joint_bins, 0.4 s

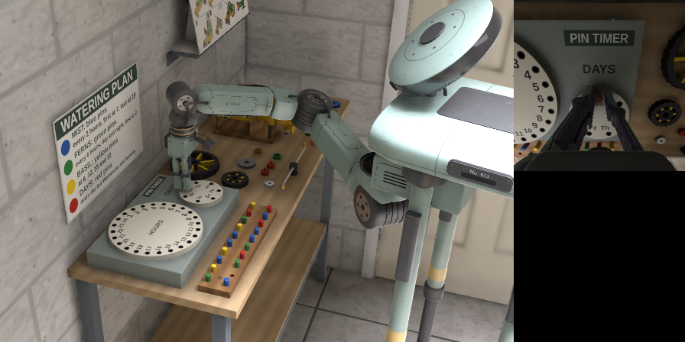R joints 37 103 -79 89 -77 101 -139, 758 88 87, 0 0 -100, 24 -97 0, 17. Torso joints 597. Base. Camera -244 1309 1045, 46 -73 -51, -84 -54 2

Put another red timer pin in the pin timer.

134 134 136 135 136 134 132 49 128 128 128 128
